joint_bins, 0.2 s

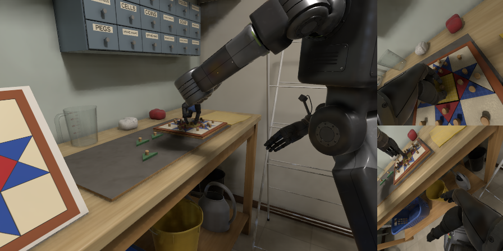R joints -16 26 -28 118 43 -45 57, 255 -9 -9, -21 87 -45, 91 0 -42, 96, tips 15 -12 123, 21 106 124, 4 106 125, -13 107 122, -28 104 102. L joints 51 29 -61 83 19 -93 90, 554 236 43, 0 0 -100, -67 -74 0, 12, tips 15 -29 125, 15 -67 125, 6 -44 71, -10 -41 64, -22 -40 58. Torso joints 397. Base. Camera -390 665 305, 88 -39 -26, -41 -91 -1

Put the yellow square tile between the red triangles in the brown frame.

128 128 128 128 128 128 128 255 128 128 128 128 128 128 128 128 128 128 128 128 128 128 128 128 128 128 129 128 127 128 31 128 127 128 128 128 128 128 128 129 128 129 129 129 129 129 128 128 128 128
